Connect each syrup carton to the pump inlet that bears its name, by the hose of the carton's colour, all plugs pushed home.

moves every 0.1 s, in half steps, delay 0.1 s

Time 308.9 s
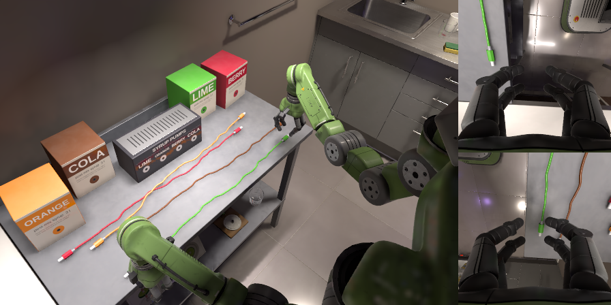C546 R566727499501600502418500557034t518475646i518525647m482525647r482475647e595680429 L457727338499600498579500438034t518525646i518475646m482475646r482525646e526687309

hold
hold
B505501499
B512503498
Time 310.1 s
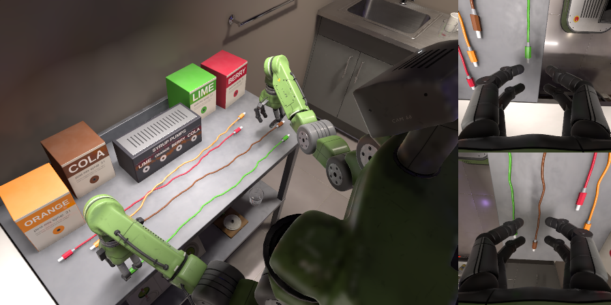C546 R543726513501600502419500559034t518475646i518525647m482525647r482475647e568680443 L430727355499600498577500436034t518525646i518475646m482475646r482525646e495687325

B552512493
B551512493
B547512494
B543511495
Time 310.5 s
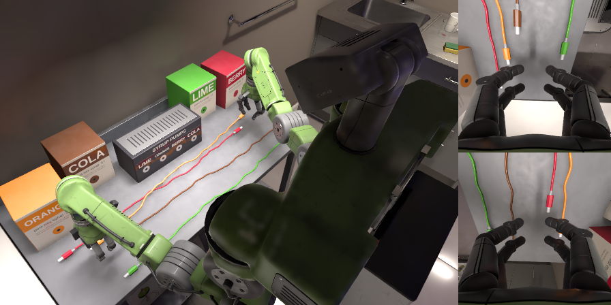C546 R526727524501600501421500561034t518475646i518525647m482525647r482475647e550680453 L410727368499600498576500435034t518525646i518475646m482475646r482525646e475687337

B538509495
B532508496
B525506497
B518504498
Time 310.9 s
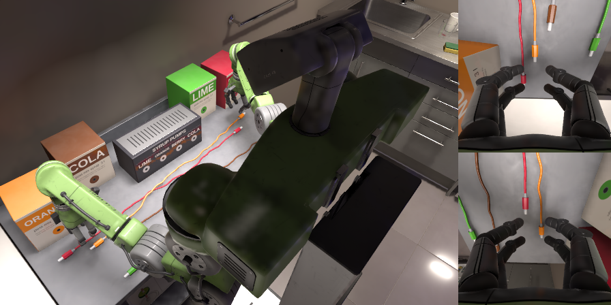C546 R514727532501600501421500562034t518475646i518525647m482525647r482475647e538681460 L396727378499600498575500434034t518525646i518475646m482475646r482525646e462687345

B510502499
hold
hold
hold
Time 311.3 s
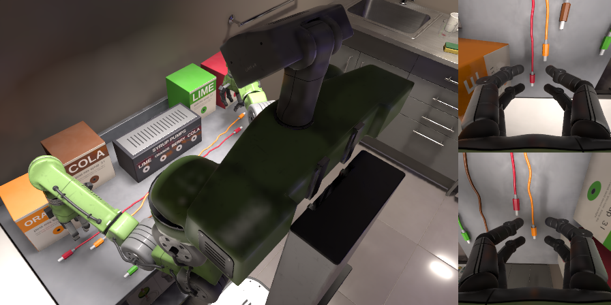C546 R511727534501600501422500562034t518475646i518525647m482525647r482475647e536681461 L392727380499600498575500433034t518525646i518475646m482475646r482525646e460687346

hold
hold
hold
hold
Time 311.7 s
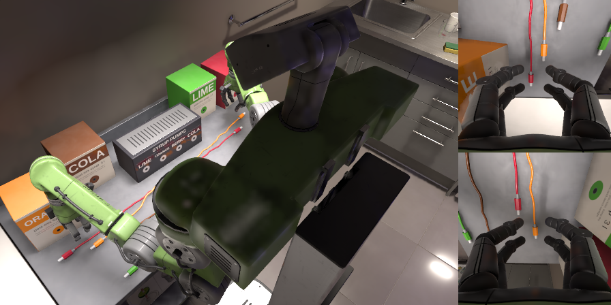C546 R512727534501600501422500562034t518475646i518525647m482525647r482475647e536680462 L393727380499600498575500433034t518525646i518475646m482475646r482525646e459687346

hold
hold
hold
R500504497 L501504498
